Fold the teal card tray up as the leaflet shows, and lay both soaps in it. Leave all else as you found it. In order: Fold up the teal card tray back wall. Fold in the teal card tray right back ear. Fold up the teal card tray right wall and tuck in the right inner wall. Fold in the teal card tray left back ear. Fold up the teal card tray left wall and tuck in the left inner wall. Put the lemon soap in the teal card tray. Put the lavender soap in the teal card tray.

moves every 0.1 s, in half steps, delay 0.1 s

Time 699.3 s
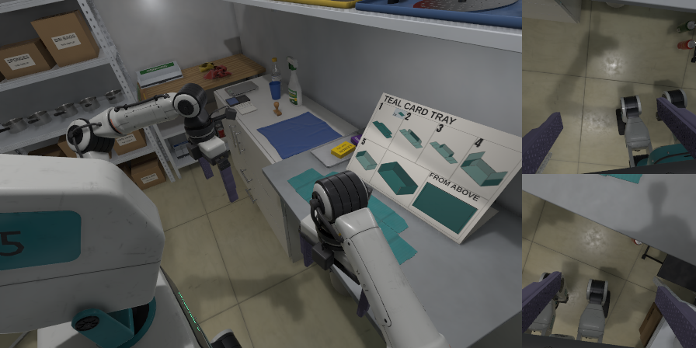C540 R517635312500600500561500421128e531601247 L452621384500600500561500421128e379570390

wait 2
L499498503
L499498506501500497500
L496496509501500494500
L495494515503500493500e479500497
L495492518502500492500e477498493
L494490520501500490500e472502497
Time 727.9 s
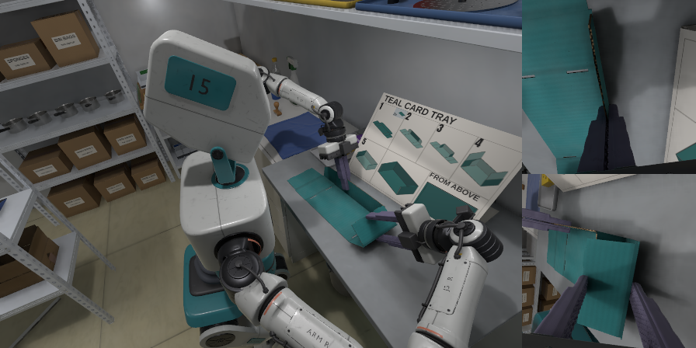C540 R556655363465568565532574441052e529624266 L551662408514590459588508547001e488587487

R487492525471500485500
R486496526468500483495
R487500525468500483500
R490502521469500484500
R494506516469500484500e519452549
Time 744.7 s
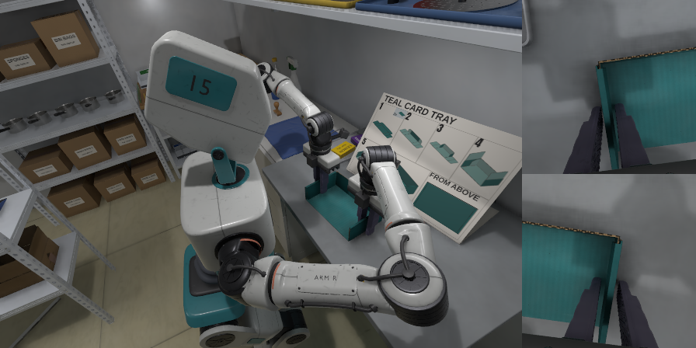C540 R554665368500600500547500412026e541602294 L530664414501600500547500412026e492581477

R502416499500500500540 L501414502500500500540
R502408492500502500540 L505412516501500497540e471474502
R505418478500502500540 L511432536502498496522e469482510
R512442448500506500540 L523464566502498496500e470504528
R518464420500510500540 L533492590504498495500e472520542
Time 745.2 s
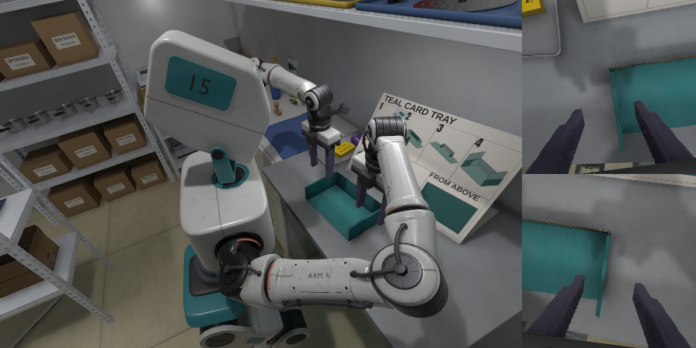C540 R555643362500600501545500411067e537594291 L532645422504600501548499412068e484577481

R522474408498510501540 L538504601506496494500e474526545
R523478405498510501539e465496437 L540506600506496494500e477526538
R522478403498510501500e458492437 L548508598506496494500e483524530
R521478402498510501500e461500442 L554508593505496492500e491522523
R522478403497512499500e458496449 L563510588506496491500
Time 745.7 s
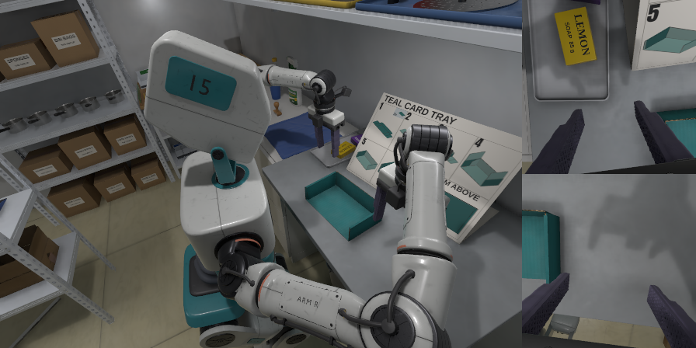C540 R561636335500600501536501407125e527594273 L545646449510599505551499414068e478584491

R521478411499510498500e464498459 L571512583508496490500
R512486445500506500500e481502477 L577514577506496491500
L574512569506496491500
L548510545
hold
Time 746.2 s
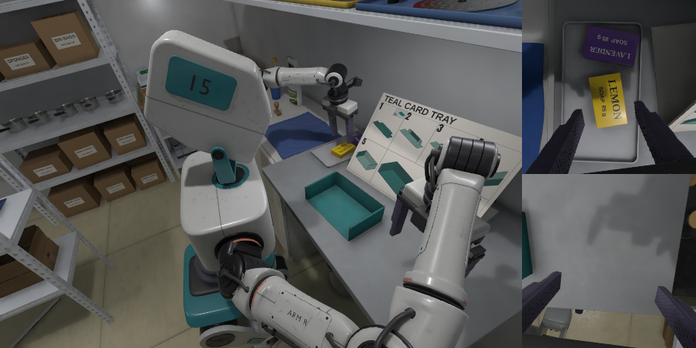C540 R564633323500600501532501405128e521594267 L562649468515598510554500416068e483589491

R499500498
L501498497
hold
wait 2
L501500497
hold
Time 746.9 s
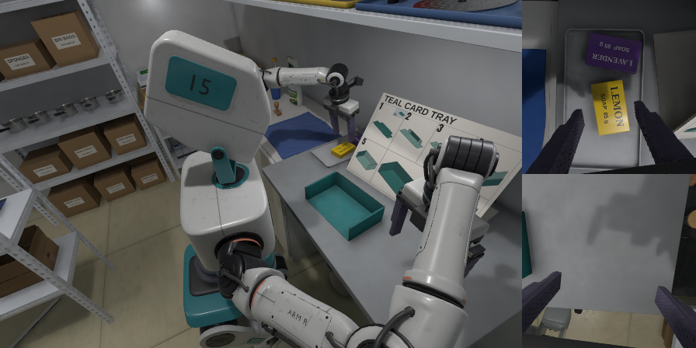C540 R563633323500600500532500405128e521594267 L563649468516598510554500416068e483588491

L499500498
hold
hold
L501530502500498500500
L502560503500496500500
L502568503
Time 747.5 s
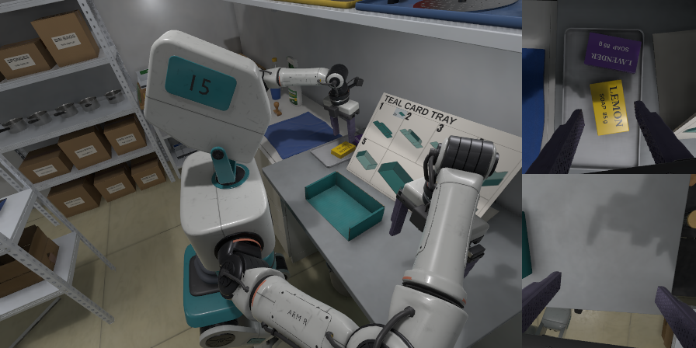C540 R563633323500600500532500405128e521594267 L563653468516598510555500416068e484591492

L501556502
L500534500
L500516500
L500506500
L500504500500500500479
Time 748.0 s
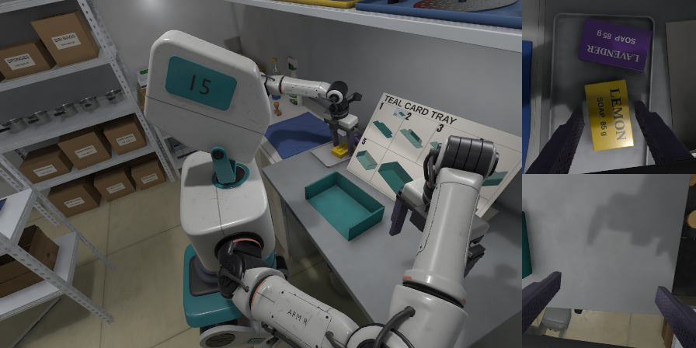C540 R563633323500600500532500405128e522594267 L563664468516598511555500417068e484594493

hold
hold
hold
hold
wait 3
L498466497e494482494
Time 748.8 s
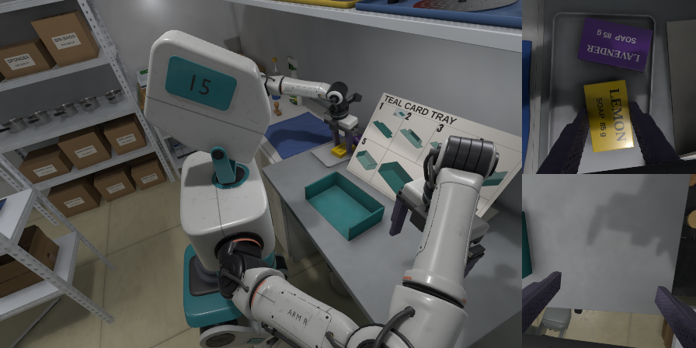C540 R563633323500600500532500405128e522594267 L563664468516598511555500417053e484594493

L491436489e489470490
L470436467500502500500e481470493
L449452442500504500500
L441462429500506500500
L441466422500506500500
